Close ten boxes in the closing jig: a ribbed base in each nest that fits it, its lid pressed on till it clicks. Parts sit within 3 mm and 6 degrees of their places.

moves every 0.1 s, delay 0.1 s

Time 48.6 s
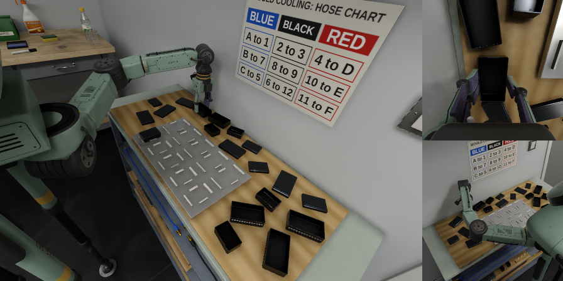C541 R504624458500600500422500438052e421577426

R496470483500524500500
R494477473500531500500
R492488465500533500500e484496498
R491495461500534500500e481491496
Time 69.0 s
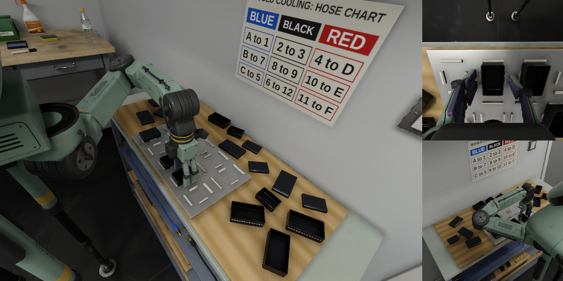C541 R492623354500600500439500579064e436573424

R518480490500509500500
R527486483500513500500
R532493480500516500500e542495488
R535497479500517500500e544497485
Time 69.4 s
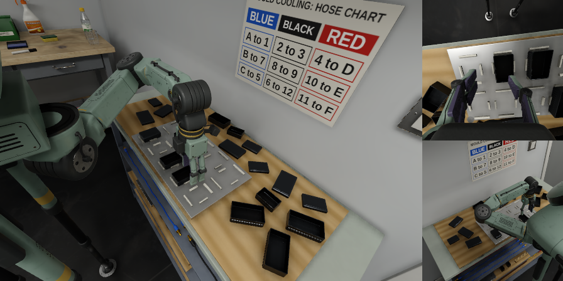C541 R500615349500600500451500587064e445570421

R536499479500518500500e543498483
R536500479500518499500e540500482
R536500478500518499500e538501481
R535500479500517499500e536503480
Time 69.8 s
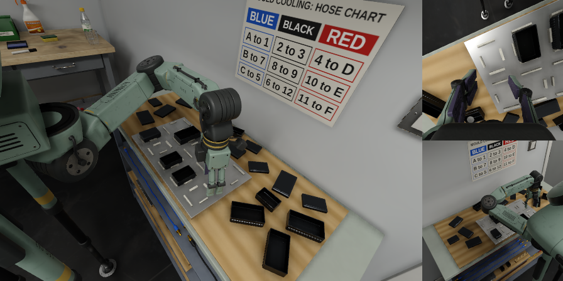C541 R515615339500600500475500597064e463569414

R536500479500517499500e535503478
R536501479500517499500e532503478
R536502479500518499500e531503476
R533504481500515499500e527505478
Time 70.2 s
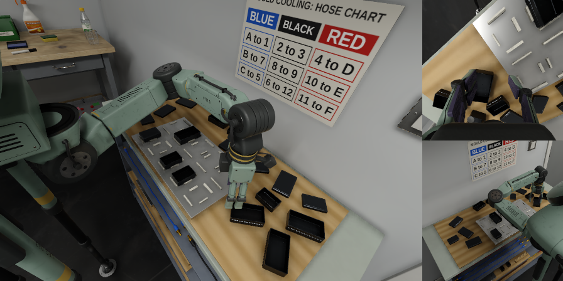C541 R530615330499600500500500600064e478570404

R528508484500511499500e522506481
R520510488500508499500e515506487
R510508494
R503505499
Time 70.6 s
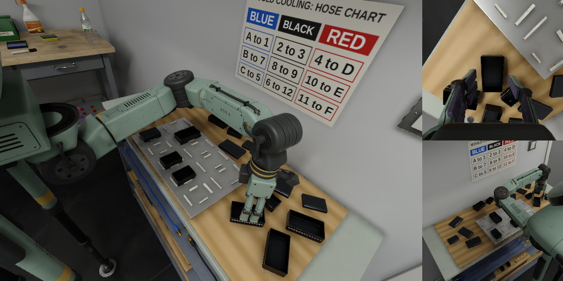C541 R540618323499600501516500599064e488572395

hold
R500502500
hold
hold
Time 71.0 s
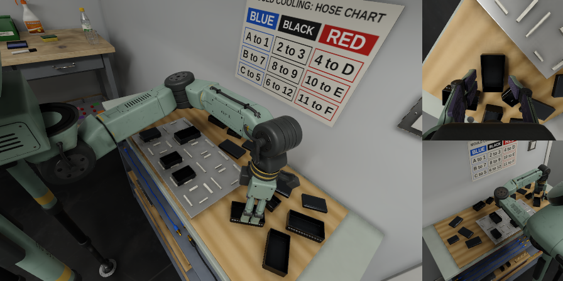C541 R541619323500600500516500599064e488573395

hold
R500505501
R501511500499499500500
R501515500
R500515500500500500500
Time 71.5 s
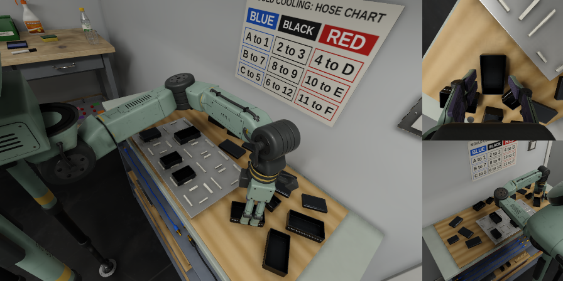C541 R541622323500600500515500599064e488574396

R500512500
R500508500
R500505500
hold
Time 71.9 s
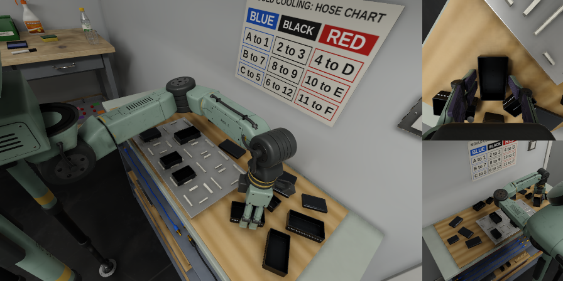C541 R541627323500600500515500599064e489577396

hold
hold
R500500500500500500479
hold
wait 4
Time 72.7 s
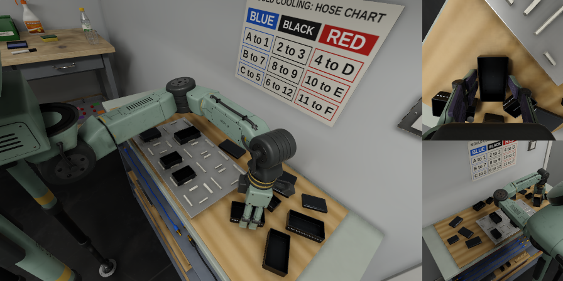C541 R541627323500600500515500599059e489578396

hold
hold
hold
hold
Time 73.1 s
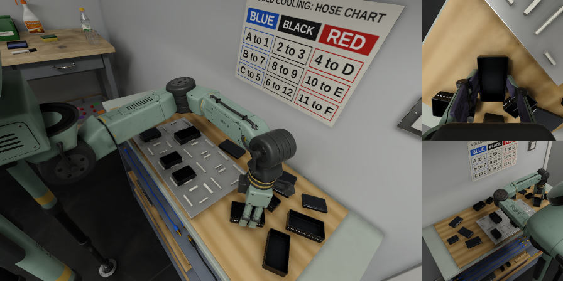C541 R541627323500600500515500599052e489578396

hold
hold
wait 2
R500490500e499492499
R499479501500499500500e498487499
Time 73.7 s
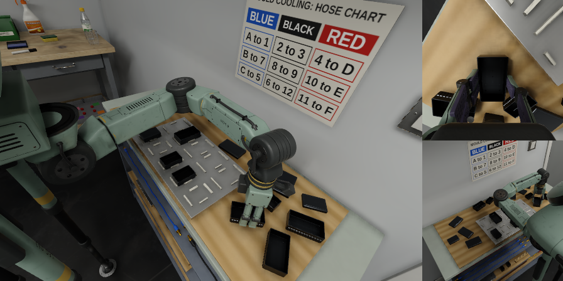C541 R541627323500600500515500599052e489578396

R496470507500494500500e493483503
R492470515499488500500e487483508
R488476525500484500500
R483485532500483501500
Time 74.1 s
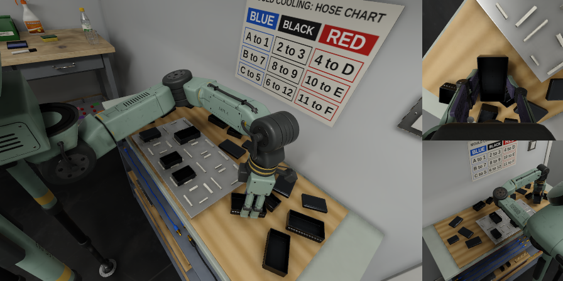C541 R539616326501600499507500600052e486571398

R481494536500483501500e470497524
R481499537500483501500e467498524
R480500537500483501500e466498522
R480500536500483501500
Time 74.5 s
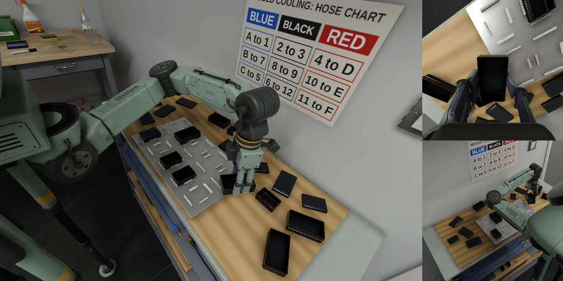C541 R532612341500600499481501598052e473569408

R481500538500482500500
R481501538500482500500e464501517
R480501537501483501500e464500515
R480502536501484501500e465499512
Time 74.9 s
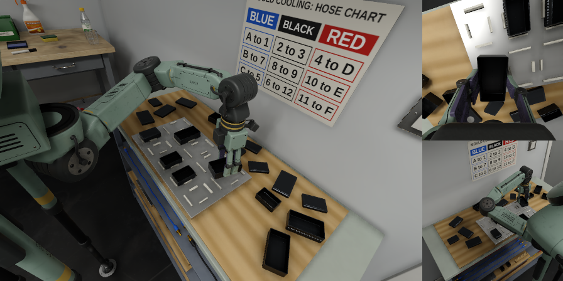C541 R524612357501600499457501590052e458570417

R483505532500487501500
R486507527500490500500e471498507
R492507515e480490502
R497505506e489487499
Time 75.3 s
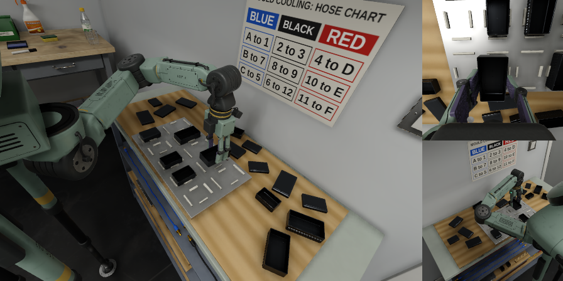C541 R517614371500600499440501580052e444571422

R499503501
R500502501
hold
hold
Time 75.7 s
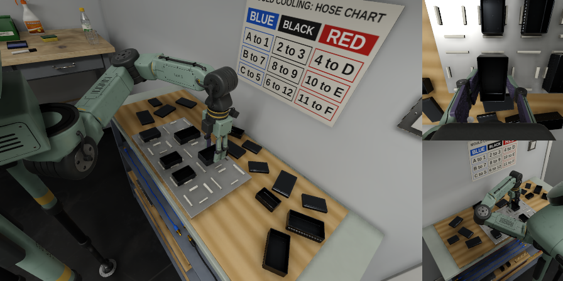C541 R516616372500600500439501579052e441568422

hold
R500504500500499500500
R500510500
R500514500
R501514500
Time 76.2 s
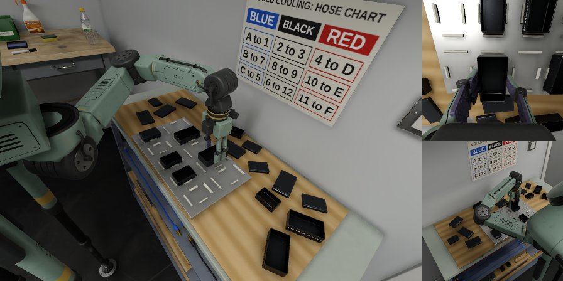C541 R516618373500600500438500579052e441569422

R500513500
R500511500
R500507500
hold
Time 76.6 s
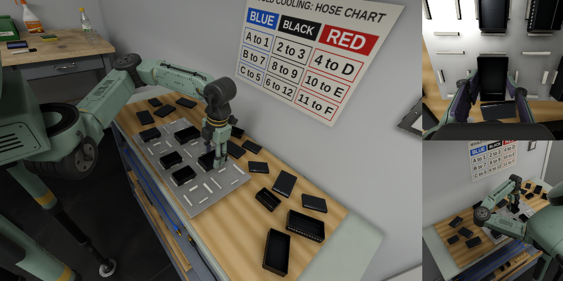C541 R516623373500600500438501579052e441572423

hold
R500503500500500500514
R500503500500500500509
hold
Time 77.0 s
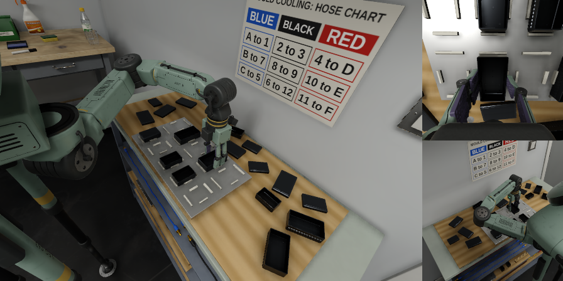C541 R516624373500600500438500579054e442572423

hold
R500493500e499494499
R500483500e499490498
R511477500500506500500e510489495
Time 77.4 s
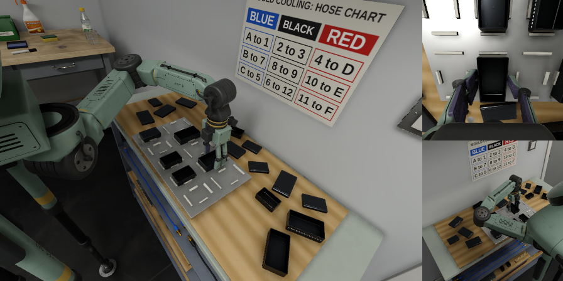C541 R516623373500600500438500579061e441571422

R530479500500516500500e527494492
R547486499500523500500e542499488
R554494499500527500500e548504485
R556499499500528500500e550505481
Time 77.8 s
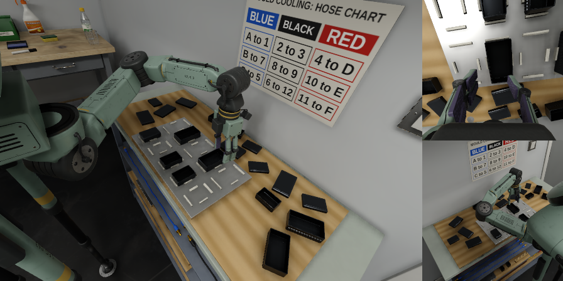C541 R527615372500600500455500589061e451569419

R555501499501527500500e546505479
R552504499501524499500e541507479
R545509499500521499500e533508481
R531511500500514499500
